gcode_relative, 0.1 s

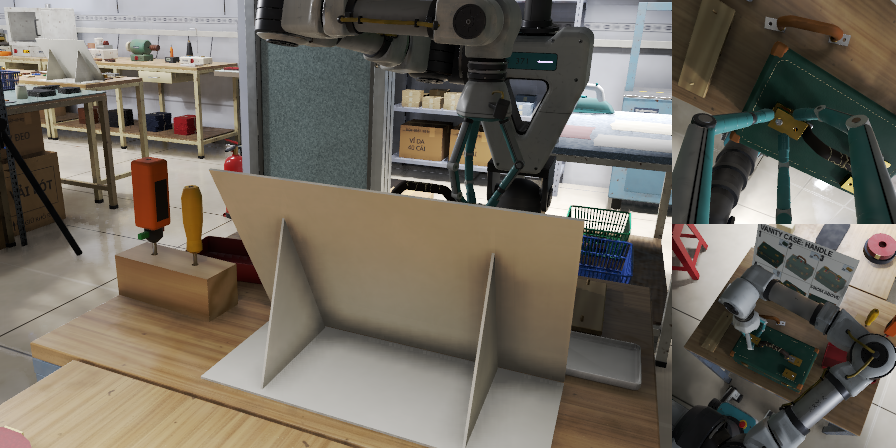R 391 -1 925, 0 0 -100, 4 -100 0, 28, tips 0 -21 199, 18 10 199, -18 10 199. Camera 1371 243 1222, -84 -43 -32, -46 89 1

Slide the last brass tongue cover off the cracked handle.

G91 G1 X-3.5 Y1.0 Z-0.3 A0.0 B0.0 C0.0 S13.7
M100 (middle) 1.2 0.5 0.0
